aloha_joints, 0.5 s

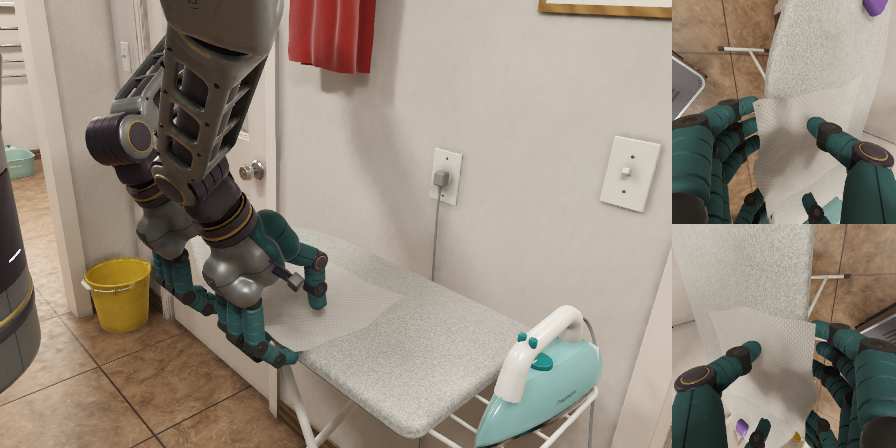R joints 6 84 25 118 -153 47 -80, 530 198 918, 36 35 -86, -61 -61 -50, 91, tips 0 -53 232, 37 50 235, 0 66 235, -37 51 235. L joints 54 76 19 143 20 -88 153, 379 340 916, 35 36 -86, 61 61 50, 74, tips 0 53 232, 37 -50 235, 0 -50 235, -37 -50 235. Torso joints 380. Camera 611 -591 1427, -2 92 -38, 100 4 4
[0.949, 1.327, 0.328, 2.493, 0.355, -1.533, 2.675, 0.37, 0.000, 0.053, 0.232, 0.037, -0.050, 0.235, 0.000, -0.050, 0.235, -0.037, -0.050, 0.235, 0.107, 1.461, 0.431, 2.057, -2.663, 0.816, -1.399, 0.45, 0.000, -0.053, 0.232, 0.037, 0.050, 0.235, 0.000, 0.066, 0.235, -0.037, 0.051, 0.235, 0.380]

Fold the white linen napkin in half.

[0.962, 1.313, 0.337, 2.501, 0.376, -1.478, 2.663, 0.20, 0.000, 0.035, 0.232, 0.037, -0.032, 0.235, 0.000, -0.031, 0.235, -0.037, -0.030, 0.235, 0.082, 1.443, 0.416, 2.059, -2.593, 0.791, -1.418, 0.28, 0.000, -0.034, 0.232, 0.037, 0.030, 0.235, 0.000, 0.047, 0.235, -0.037, 0.032, 0.235, 0.380]
